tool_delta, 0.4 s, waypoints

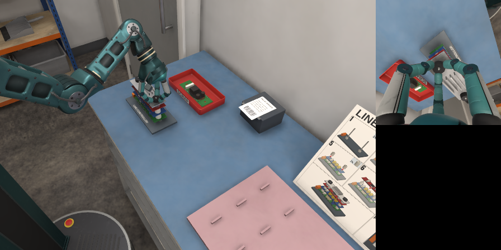R -119 663 737, 0 100 0, -84 0 54, 21, tips 0 -19 151, 17 10 152, -16 9 151. Base. Camera 790, -1 74 67, 100 1 0

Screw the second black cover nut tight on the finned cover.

R502500500500500500508t500494500i504502500m495502500
